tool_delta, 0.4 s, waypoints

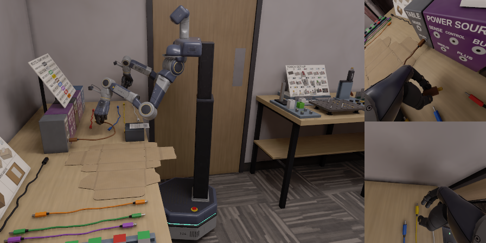R -472 523 2171, -28 92 -28, 22 34 91, 28, tips 15 25 124, 24 69 125, 6 68 125, -10 40 66, -21 39 59. L -489 582 1538, -12 95 29, 16 -27 95, 14, tips 14 -23 125, 24 -51 126, 8 -53 127, -11 -43 56, -22 -42 51. Base. Camera 667, 1 35 94, 100 -2 0

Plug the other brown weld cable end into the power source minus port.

R500500500500500500501t500500500i500501500m500500500r500500499l501500499 L512429510491517449486t504474493i497513495m497512493r500500500l500500500 B500500500
